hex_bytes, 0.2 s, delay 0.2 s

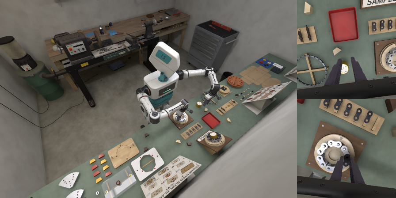R 304 1161 650, 0 100 0, -66 0 -75, 20. L 589 1088 772, -1 100 0, -84 0 -55, 32. Base. Camera 2095, -1 79 61, 100 1 0

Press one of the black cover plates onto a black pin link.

80B7F980D800800800FFC800800800800800800BFF800800800
